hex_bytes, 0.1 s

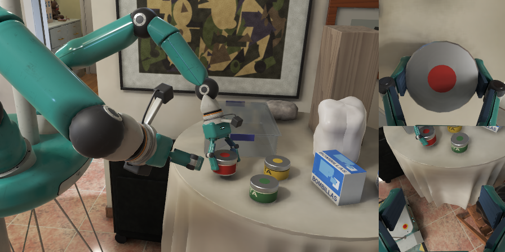R -20 314 625, 43 51 74, 84 7 -54, 96. L 121 525 985, 27 90 -34, -79 0 -61, 76. Camera 573, 1 38 93, 100 -2 0

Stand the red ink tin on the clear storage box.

8017F97FB8008008000008417AE6FA8387FF7AD4EA
